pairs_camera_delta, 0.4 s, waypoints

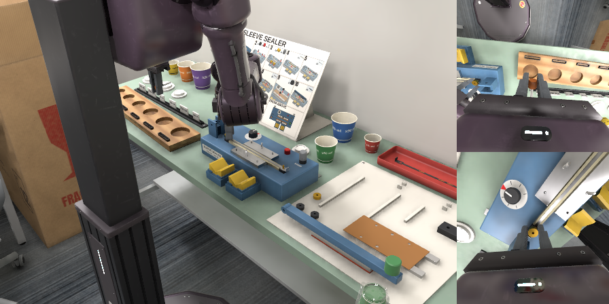R 5 -58 1428, 6 85 52, -13 52 -84, 21. L -223 -196 1463, 6 85 52, -64 -37 68, 17. Base. Camera 779, -6 -85 -52

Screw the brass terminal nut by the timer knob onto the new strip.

R: position x=+0 y=+2 z=-2 rotation rx=+1.0 ry=+15.0 rz=+9.2 grip=-21 | L: position x=+0 y=+0 z=+0 grip=-17 | base forward=+0 left=+0 turn_left=+0.0
